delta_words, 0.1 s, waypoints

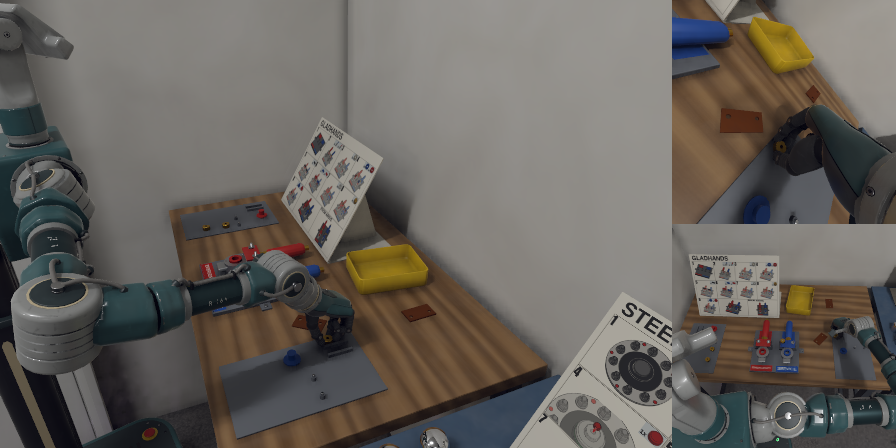R -22 630 730, 0 100 -1, 77 1 64, 12, tips 15 33 124, 24 59 126, 6 60 125, -10 40 63, -21 39 57. Base. Camera 1530, 0 46 89, 100 1 0

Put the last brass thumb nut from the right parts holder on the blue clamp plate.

R left 6 up 32 away 7 ccw 25 close 12t501510497i499494498m500495498r500500495l501500497 B500500500
